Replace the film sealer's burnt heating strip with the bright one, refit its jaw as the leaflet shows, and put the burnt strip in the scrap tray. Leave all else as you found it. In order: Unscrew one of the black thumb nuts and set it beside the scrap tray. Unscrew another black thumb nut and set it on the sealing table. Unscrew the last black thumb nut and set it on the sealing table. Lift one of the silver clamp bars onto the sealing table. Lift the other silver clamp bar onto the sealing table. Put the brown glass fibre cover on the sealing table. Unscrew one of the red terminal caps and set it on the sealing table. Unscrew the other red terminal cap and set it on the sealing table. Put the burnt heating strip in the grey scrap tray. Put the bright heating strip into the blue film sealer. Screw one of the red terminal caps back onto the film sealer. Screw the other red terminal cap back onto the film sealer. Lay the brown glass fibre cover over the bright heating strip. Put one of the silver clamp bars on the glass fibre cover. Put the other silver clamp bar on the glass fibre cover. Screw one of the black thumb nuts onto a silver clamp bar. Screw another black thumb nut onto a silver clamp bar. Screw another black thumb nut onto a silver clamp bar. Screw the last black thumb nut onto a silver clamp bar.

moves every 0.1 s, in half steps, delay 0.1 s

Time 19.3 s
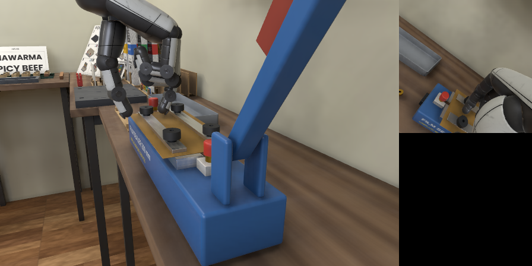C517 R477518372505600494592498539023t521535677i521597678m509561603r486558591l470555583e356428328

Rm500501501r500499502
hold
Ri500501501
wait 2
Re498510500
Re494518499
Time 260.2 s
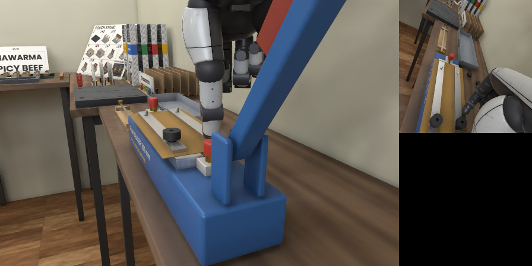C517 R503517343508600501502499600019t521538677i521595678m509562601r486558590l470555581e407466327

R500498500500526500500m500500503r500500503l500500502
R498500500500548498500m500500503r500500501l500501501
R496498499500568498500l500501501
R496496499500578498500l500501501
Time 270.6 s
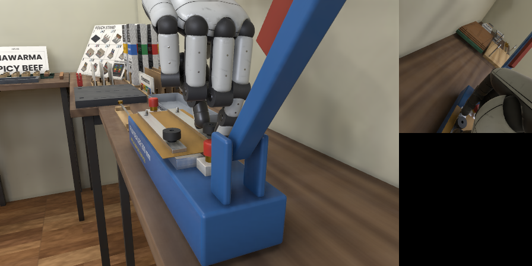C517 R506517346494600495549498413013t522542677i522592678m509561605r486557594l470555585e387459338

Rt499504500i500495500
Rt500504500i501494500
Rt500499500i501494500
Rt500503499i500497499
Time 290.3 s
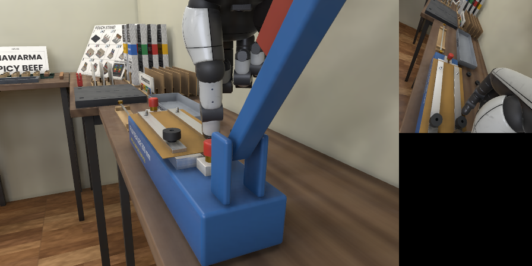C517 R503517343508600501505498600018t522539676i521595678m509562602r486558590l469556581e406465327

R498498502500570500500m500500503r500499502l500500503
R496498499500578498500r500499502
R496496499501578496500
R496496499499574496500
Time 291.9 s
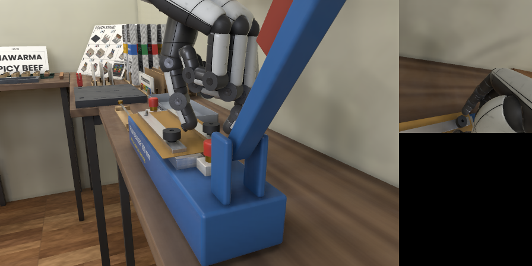C517 R504517346499600493594499466018t522539676i521595678m509562605r486557594l469556584e370458332

R502500500498588502500
R502500500498576502500
R500500500498556502500
R500500502497528504500
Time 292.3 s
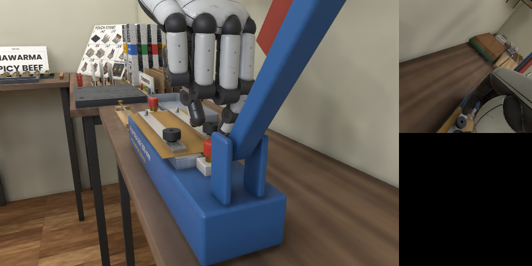C517 R505516346496600495559498420018t522539676i521595678m509562605r486557594l469556584e382459336

R500500500
R498500500500500502500
hold
hold
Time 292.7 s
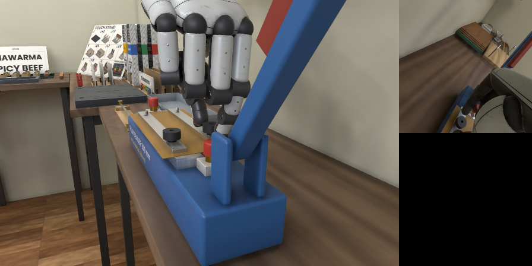C517 R506517346494600495549498413018t522539676i521595678m509562605r486557594l469556584e387459338

Rt499503500i500496500
Rt499504500i500495500
Rt500504500i501494500
Rt500504500i500494500
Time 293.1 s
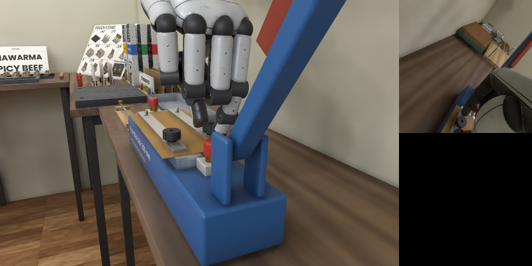C517 R506517346494600495549498413013t521542676i522591678m509562605r486557594l469556584e387459338

Rt500503500i500494500
Rt500503500i500499499
Rt500504500i500500499
Rt500504500
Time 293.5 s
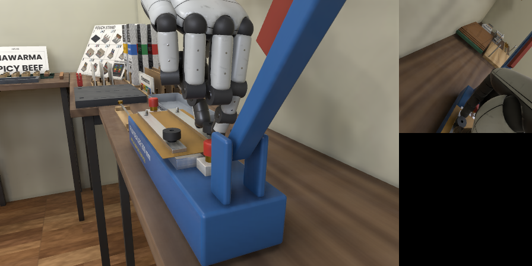C517 R506517346494600495549498413008t521546676i522588678m509562606r486557594l469556584e387459338

R500498500500496500500t500500499i500497500
R500498498500478500500t500503499i501493499m500499498r500500498l501500499
R500500498500454500500t501507498i502489497m500499495r500500496l501501496
R498498498500428500500t501509498i502490497r500500496
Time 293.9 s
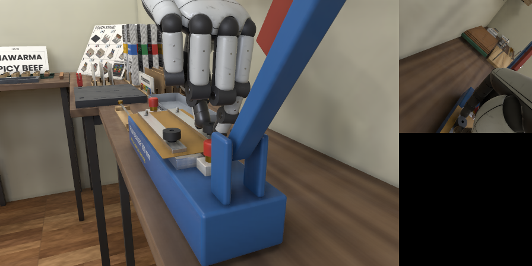C517 R506517346494600494559498419006t521547676i522587678m509562604r486557593l470556584e385459337

R496498499500414498500i501490497m500500495r500500496l501501496
R496498499503418496500t500509498i501491498m500500495r500500496l501501497
R496498499503430496500r500501496l500501497
R496498497502436498500m500500496r500501496l500500497
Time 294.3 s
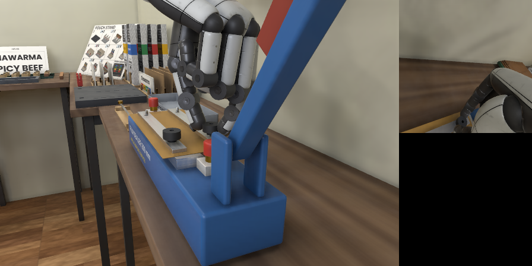C517 R504517346498600491594499465005t522548676i522586678m509562598r486557587l470558578e373458333

R498500498502440498500m500500496r500501496l500501497
R498500498502444498500
R498500498502446498500i502490497m500500496r500501496l500501497
R500500500504446499500
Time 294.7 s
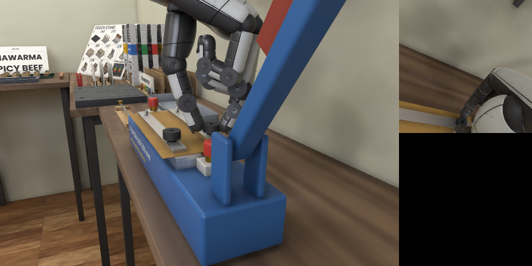C517 R503517346502600491600499509005t522548676i522586678m509562593r486558583l470559575e369458332

R500498500504444499500m500501497r499502498l500501498
R498498498502444498500
R498498498502442500500i501491497m500502498r499502499
R500500500502438500500
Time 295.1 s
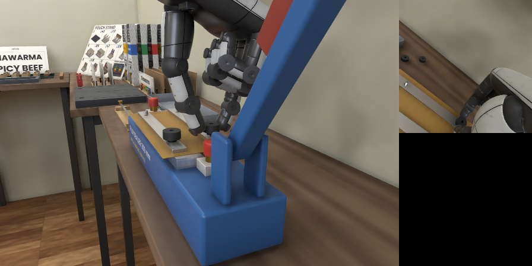C517 R503517345506600493587498549005t522548676i523586678m510563590r485560580l469560573e374458332

R500500500502432500500
R498500500502428502500
R500500500503424505500
R500500500503422505500
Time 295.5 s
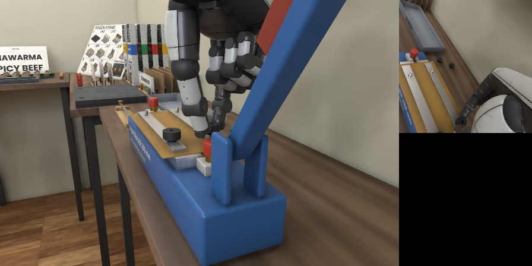C517 R503517344509600496551499586006t522548676i522586678m510564589r485561580l469560572e387459330

R500500500502428502500
R500500500501440504500
R500498500501464504500
hold
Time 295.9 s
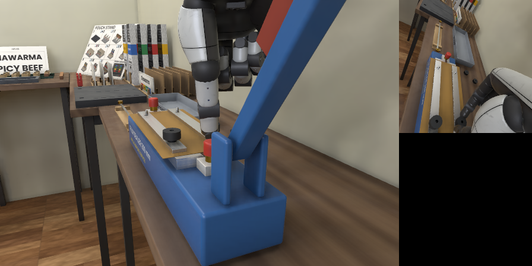C517 R503517343509600502504498600006t523547677i522585678m510564589r485561580l469560572e404464327

hold
Rt497509497r500501499
R498500502500500502500t498508498i501492498
Rt499504499i500497499
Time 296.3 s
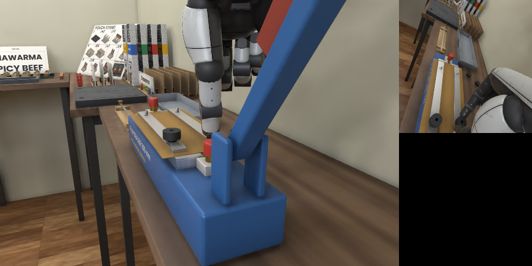C517 R503517343508600502502498600006t523547676i522585678m510564589r485561580l469560572e407466327

Rt501500500i500501500r500499500
Rt501499500
Rt500499500i500502500
R498498500t500498500i500502500
Rt500497500i499504500
Rt499493500i499506500m500498507r500498506l501498505
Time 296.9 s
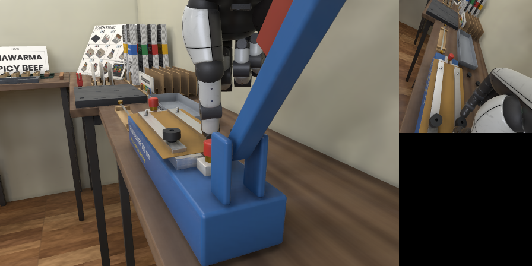C517 R503517343508600502501498600010t523545677i522588678m510564589r486560580l469560572e407466327

Rt499495500m500497510r500498505l500498504
Rm499499511r500498510l501497507
Rm499500507l500500505
Rm499500506r500499506l500501504
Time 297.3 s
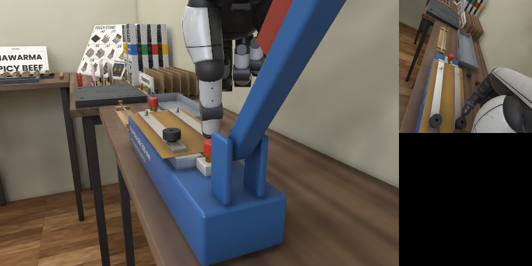C517 R503517343508600502501498600018t522539677i521594678m509562599r486558587l469557578e407466327

Rm500500503r500500503l500500502
R498498500500514500500m500500503r500500502l500499502
R498498500500536500500
R498498500500556498500l501499501
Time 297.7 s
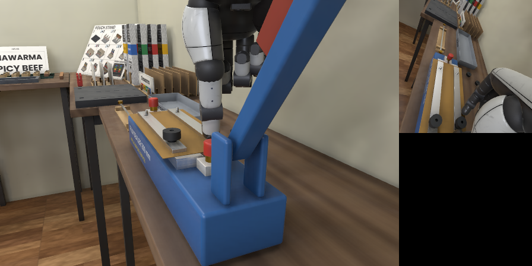C517 R503517343508600501505498600018t522539677i521594678m509561604r486557593l469557582e406465327

R498498500500574498500l501499501
R496496499500580498500l501499501
R496496501499576496500l500499501
R498496502499570496500
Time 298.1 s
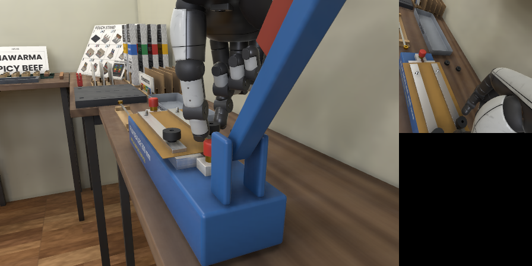C517 R503517344506600498553499585018t522539677i521594678m509561605r486557594l470556584e391460329

R498496502499566496500
R498498500499562496500
R498498500499560496500
R498498500498556498500
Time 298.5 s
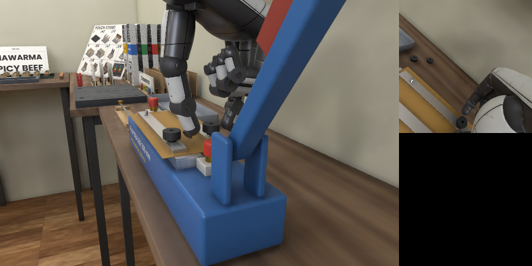C517 R503517345504600495587499549018t522539677i521594678m509561605r486557594l469555584e376458332

R500498502498556498500
R500498502498556498500
R500498502498554500500
R498498500496556499500
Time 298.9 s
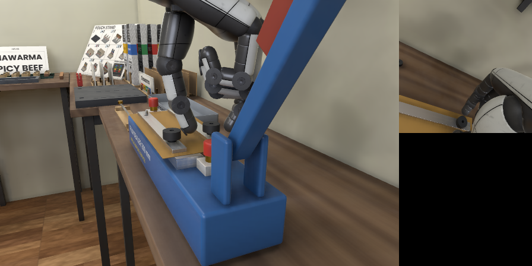C517 R503517346502600493600499508018t522539677i521594678m509561605r486557594l469555584e369458332

R500498500496560499500
R500498500498562500500
R500498500498568500500
R500500500498582502500
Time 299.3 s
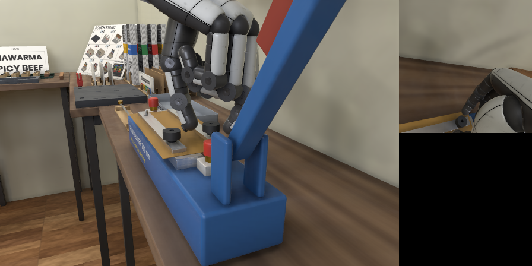C517 R504517346499600493594499465018t522539677i521594678m509561605r486557594l469555584e370458332

R502500500498586502500
R502500502498574502500
R502500502498552502500
R502500500497526504500
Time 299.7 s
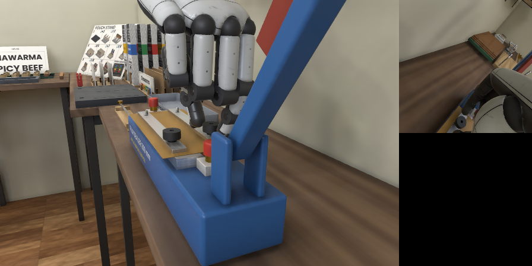C517 R505517346496600495559499419018t522539677i521594678m509561605r486557594l469555584e382459336

R500500498497508504500
hold
hold
Rt499504500i500496500
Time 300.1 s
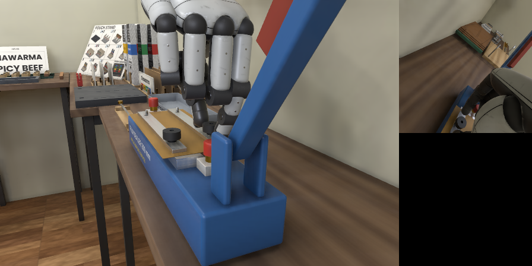C517 R506517346494600495549498413018t522539677i521594678m509561605r486557594l469555584e387459338

Rt499506500i500495500
Ri500495500
Rt500505500i500495500
Rt500505500i500495500
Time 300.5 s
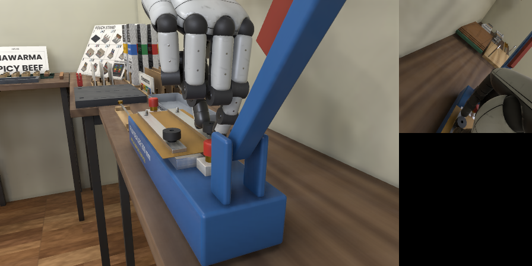C517 R506517346494600494549498413010t521544677i522589678m509561605r486557594l469555584e387459338

Rt500501500i500495500
Rt500502499i500498499
Rt501506498i501494498m500500498r500500498l501501499
Rt501510497i501491497m500499495r500500496l501501496
Rt501511497i501491497m500500495r500500496
R498498500500494500500i501491497m500500495r500500496l501501496
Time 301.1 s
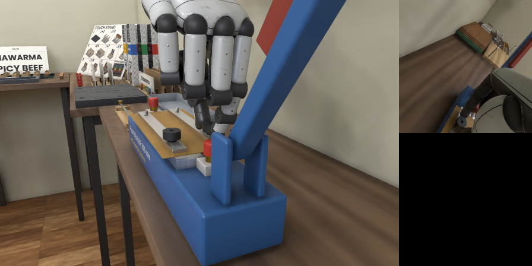C517 R506517346494600494549498413006t521546676i522586678m509561603r486557591l470556583e387459338

R498498500500476500500m500500495r500500496l501501497
R498498500500452500500r500501496l501501497
R498498500502426500500m500500496r500501496l500501497
R498498500502414498500m500500496r500501496l500501497
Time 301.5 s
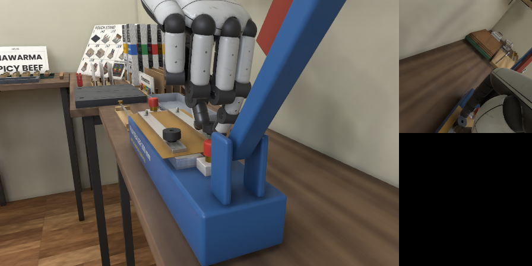C517 R505517346494600493564498424005t522547676i522586678m509562597r486557586l470557578e382459336

R498498500503418496500
R498498500503430496500m500501496r499501497l500501497
R498498500503436496500
R498498500503440496500t499508498i501490497m500501497r500502498l500501498
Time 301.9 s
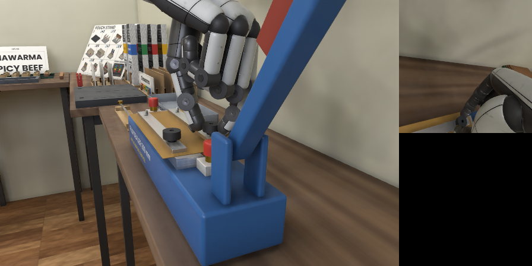C517 R504517346498600491596499473005t522548676i522586678m509562592r486558582l470558574e371458332

R500498500502444498500
R500500500502446498500i502490497m500501499r500502499l500500499
R500498500502444498500
R500498500504444499500
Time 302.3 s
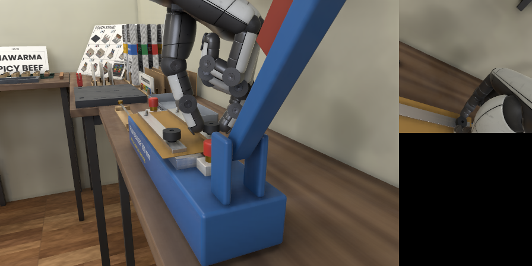C517 R503517346502600491599499516006t522548676i522586678m509563589r486560580l469559572e370458332

R500500500504444501500
R500498500502442500500
R500498500502438500500
R498498500502434500500
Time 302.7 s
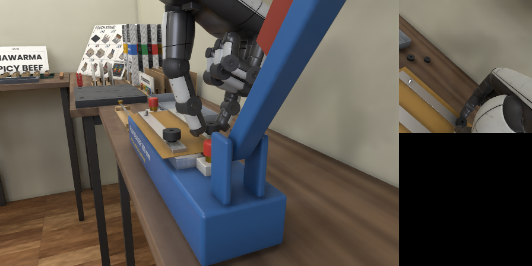C517 R503517345506600493583499556006t521547676i523585677m509564589r486561580l469559572e377458332

R498498500502428502500
R498498500502424502500
R498500500501420504500
R498498498501430504500
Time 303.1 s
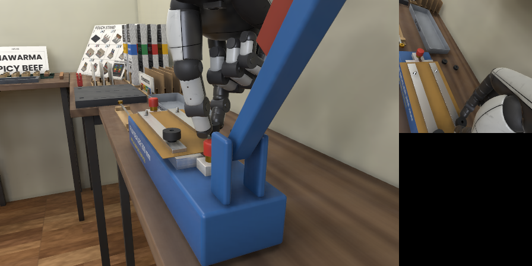C517 R503517344510599497543498590006t521547676i523585677m509564589r486561580l469559572e392460329

R498498500501442504500
R498498500501466504500
hold
R498498500499498504500
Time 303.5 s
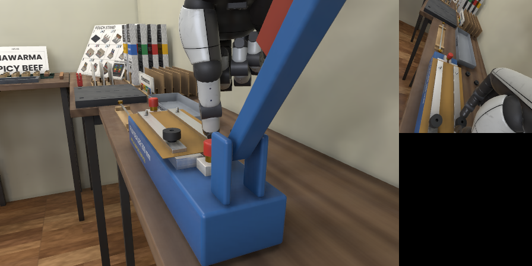C517 R503517343510599502502498600006t522547676i523585677m509564589r486561580l469559572e406465327

hold
Rt501508498i501493498
Rt500503499i500497499
Rt500499500i500501500
Rt500499500i500501500
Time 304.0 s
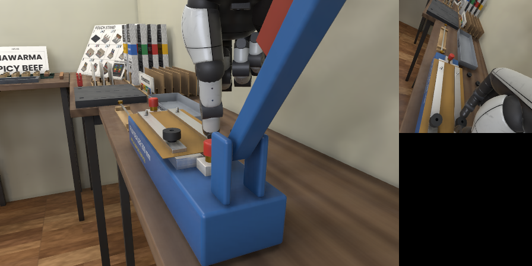C517 R503517343508600502501498600007t522547676i522586678m509564589r486561580l469559572e407466327

Rt500498500i500501500
Rt500498500i500502500
Rt500495500i500504500m500500501r500500501l500500501
Rt500494500i499505500m500500503r500498506l500499502
Ri499504500m500498510r500498505l501497508
Rm500499506r500496506l501498505
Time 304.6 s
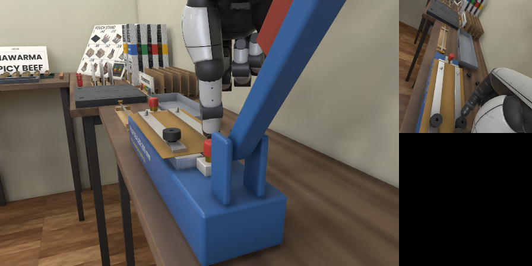C517 R503517343508600502501498600015t521541677i522591678m509564590r486560582l468559573e407466327

Rm499499509r500499507l501498507
Rm499500508l501499506
R498498502500502500500r500501505l501499504
R498498502500516500500l500500502
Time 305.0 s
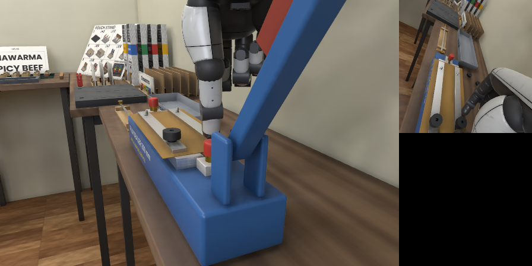C517 R503517343508600502501498600017t521539676i522594678m509561602r486557591l470555582e407466327

R498498500500536500500i499500500l500500501
R498498498500560500500m500500501
R500498500500576498500
R498496500501578496500
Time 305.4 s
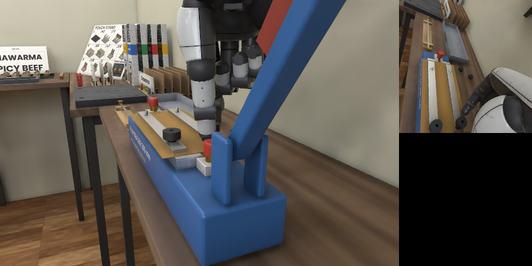C517 R503517343506600499527499596018t521539676i521594678m509562605r486558593l470555585e399463328

R498494502501576496500
R498496500499572496500
R498496500499568496500
R498496502499562496500
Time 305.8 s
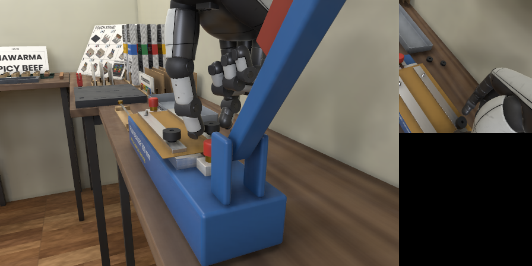C517 R503517344505600496575499566018t521539676i521594678m509561605r486558593l470555585e382459331

R498498502499558496500
R498498500498558498500
R498498500498556498500
R500498502496554497500
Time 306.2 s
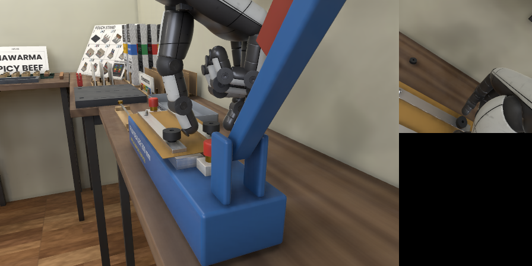C517 R503517345503600494596499527018t521539676i521594678m509561605r486558593l470555585e372458332

R500498502496554499500
R500496502498556500500
R500498500498560500500
R500498500498564500500
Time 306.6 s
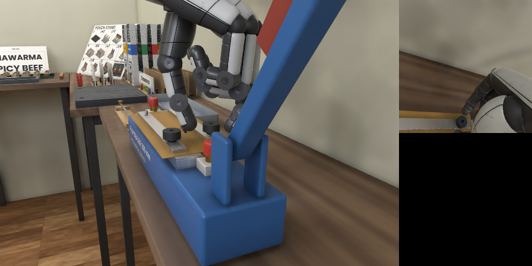C517 R504517346500600493599499486018t521539676i521594678m509561605r486558593l470555585e369458332

R502498500498570500500
R500498500498584502500
R500500500498584502500
R502500502496568501500
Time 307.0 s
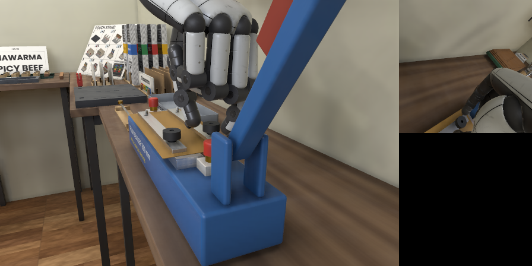C517 R505516346497600495577499436018t521539676i521594678m509561605r486558593l470555585e376458334

R502500500497546504500
R500500500497522504500
hold
hold
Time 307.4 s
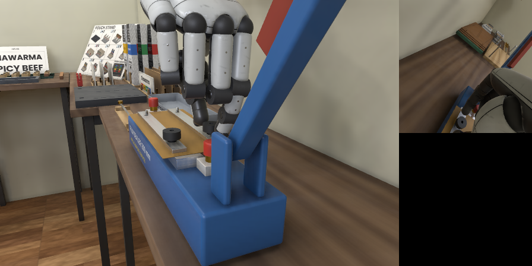C517 R506516346495600495549498413018t521539676i521594678m509561605r486558593l470555585e386459338

R500500500
hold
hold
hold
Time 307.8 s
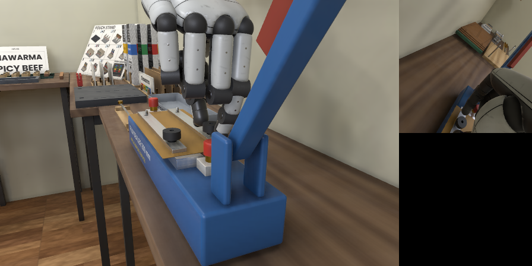C517 R506516346494600494549498413018t521539676i521594678m509561605r486558593l470555585e387459338

R500500500
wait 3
Rt500505500i500495500
hold
Ri501495500
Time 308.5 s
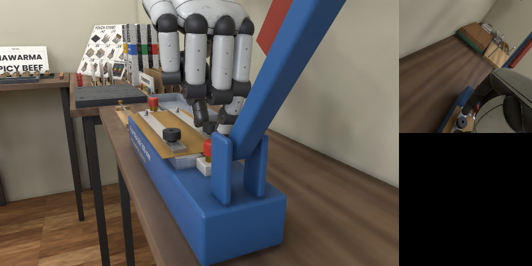C517 R506517346494600494549498413016t521540676i521593678m509561605r486558593l470555585e387460338

Rt500504500i501495500
Ri500495500
Rt500504500i500495500
Rt500499500i500498500
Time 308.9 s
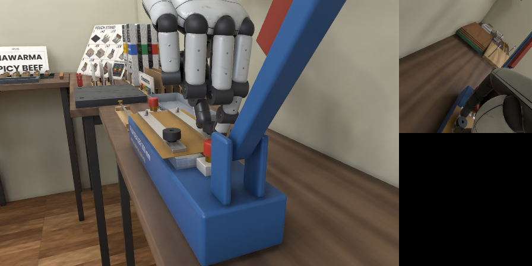C517 R506517346494600494549498413008t522545677i522588678m509562605r486558593l470555585e387459338

Rt500503499i501495498m500500499r500500499l501500499
Rt500507498i501491497m500500496r500500496l501501496
Rt501510498i502490497m500500495
R498498500502490500500m500500495r500500496l501501496
R496498499500472500500i501490497m500500495r499500496l501501497
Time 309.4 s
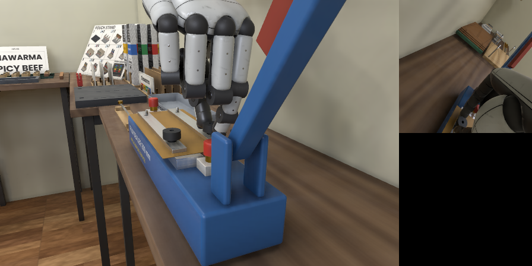C517 R506517346494600494550498413006t522547676i523586678m509562601r486558590l470556581e387460338

R496498499500448500500m500500496r499500496l500501497
R498500500502422500500t500508497m500500496r500501496l500500497
R498498500502412498500t499508497m500500496r500501496l500501497
R498498500503420496500
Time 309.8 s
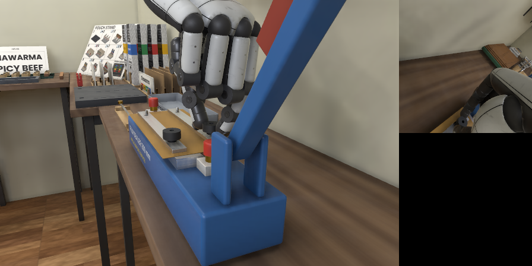C517 R505517347495600492583500444006t523547676i522586678m509562596r486558585l470557577e378458334

R496498499503432496500m500500496r500501496l500501497
R496498499503438496500
R498498498503442496500m500501497r500502498l500501498
R498498498502444498500
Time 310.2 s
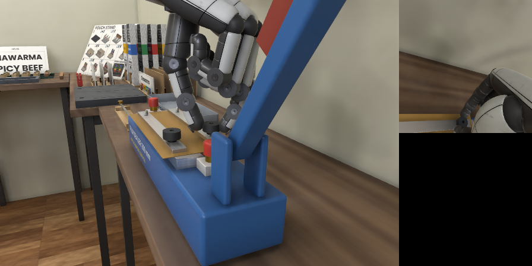C517 R504517346500600491600499492006t522547676i522586678m509563591r486559580l469558573e370458332

R498498498502446498500m500501498r499502499
R500498498502446498500
R500498498502446498500
R498498498502442500500
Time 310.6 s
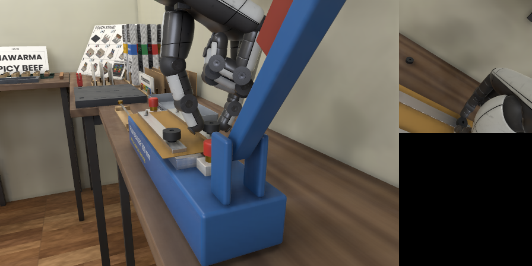C517 R503517346504600492595499533006t522547676i522586678m509564589r486561580l469559573e371458332

R498498498502440500500
R500500498502436500500
R500500498504432501500
R500498498504428503500
